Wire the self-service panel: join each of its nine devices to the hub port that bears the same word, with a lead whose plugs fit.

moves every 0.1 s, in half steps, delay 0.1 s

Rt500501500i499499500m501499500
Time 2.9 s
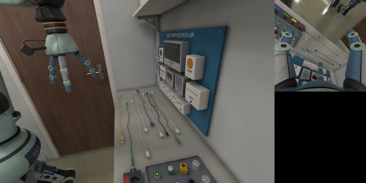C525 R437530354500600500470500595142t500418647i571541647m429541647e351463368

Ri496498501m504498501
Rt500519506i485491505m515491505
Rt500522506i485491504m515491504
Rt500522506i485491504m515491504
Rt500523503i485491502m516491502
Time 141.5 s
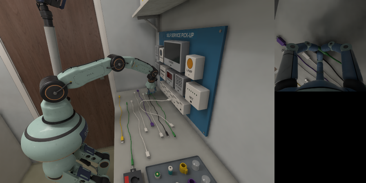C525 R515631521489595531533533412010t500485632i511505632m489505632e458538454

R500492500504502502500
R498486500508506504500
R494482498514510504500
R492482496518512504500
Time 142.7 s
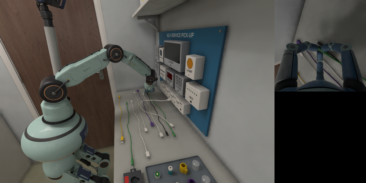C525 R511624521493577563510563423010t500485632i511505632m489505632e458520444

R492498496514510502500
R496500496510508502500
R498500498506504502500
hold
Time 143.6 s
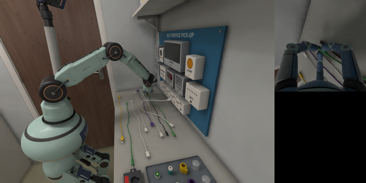C525 R509623520496571571503571430009t500486632i510505632m489505632e459519442

hold
hold
Rt500497505
Rt500495507i492496495m508496495
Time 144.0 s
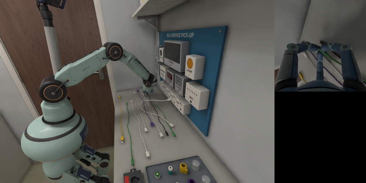C525 R509623520496571571503571430008t500486632i510504632m489505632e459519442

Rt500495507i492498495
Rt500495505m508499495
Rt500499501
Rt500501499
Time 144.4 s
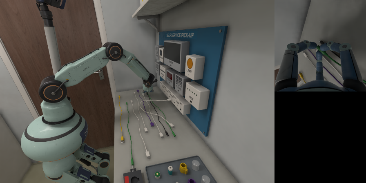C525 R509623520496571571503571430012t500480640i510502632m489503632e459519442

hold
hold
hold
Rt500512495
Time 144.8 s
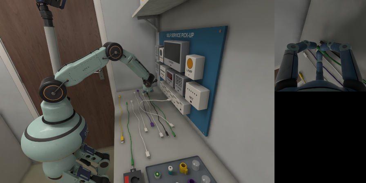C525 R509623520496571571503571430011t500481639i510502632m489503632e459519442

hold
Rt500512495
Rt500511494i493498495m507497495
hold
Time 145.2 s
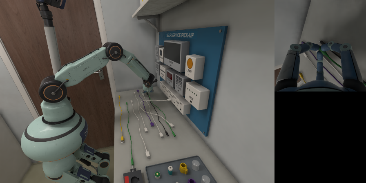C525 R509623520496571571503571430007t500489636i510505633m489506633e459519442

Rt500507496m507496495
hold
hold
hold
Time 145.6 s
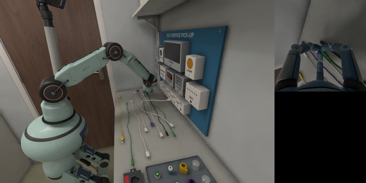C525 R509623520496571571503571430006t500491636i510505633m489506633e459519442

R504500502494498500500
R512502504486498498500
R518504506476498498500
R522504508470498498500
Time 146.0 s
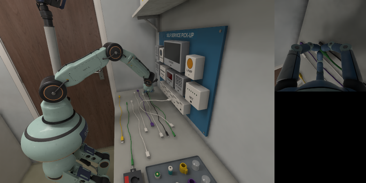C525 R511624521496577563505563423006t500491636i510505633m488506633e458520444

R524508508472498498500
R522512508474498498500
R520516506476498498500
R518518506478498498500
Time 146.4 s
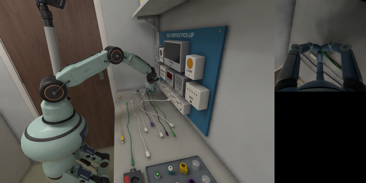C525 R516626522496588546507547412006t500491636i510505633m488506633e458527449

R514518504482500498500
R510514502488500498500
R504508502
hold
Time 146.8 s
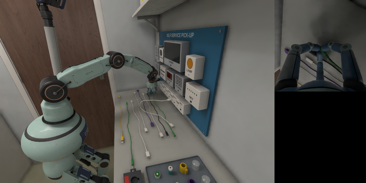C525 R519630522497592538508538408006t500491636i510505633m488506633e458533452

hold
R500500500
Rt500498501i495497496m506497496
Rt500499501i498499499m502499499
Rt500499500i501501500m499501500
